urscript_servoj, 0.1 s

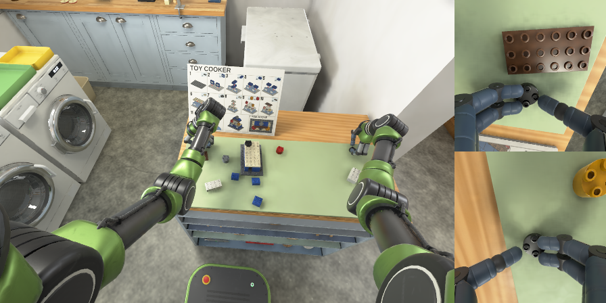R joints 28 41 49 22 -56 144, 696 -514 21, -1 0 -100, -100 -2 1, 18, tips 0 -18 129, 12 17 130, -12 17 130. L joints -11 34 62 -39 -106 -80, 648 178 20, 0 0 -100, -12 99 0, 17, tips 0 18 129, 12 -17 131, -12 -16 131. Torso joints 679. Base. Camera 107 5 793, 56 5 -83, 9 -100 0
servoj([0.4959, 0.7192, 0.8560, 0.3854, -0.9848, 2.5138]) # right
rq_move(218) # right
set_thumb([0.000, -0.018, 0.129]) # right
set_index([0.012, 0.017, 0.130]) # right
set_middle([-0.012, 0.017, 0.130]) # right
servoj([-0.1906, 0.5879, 1.0805, -0.6833, -1.8438, -1.3896]) # left
rq_move(220) # left
set_thumb([0.000, 0.018, 0.129]) # left
set_index([0.012, -0.017, 0.131]) # left
set_middle([-0.012, -0.016, 0.131]) # left
set_torso([0.679])
set_base([0.000, 0.000, 0.0000])

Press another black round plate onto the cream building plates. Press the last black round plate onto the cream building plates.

rq_move(235) # right
set_thumb([0.000, -0.014, 0.129]) # right
set_index([0.012, 0.012, 0.130]) # right
set_middle([-0.012, 0.012, 0.130]) # right
rq_move(238) # left
set_thumb([0.000, 0.013, 0.129]) # left
set_index([0.012, -0.012, 0.131]) # left
set_middle([-0.012, -0.011, 0.131]) # left
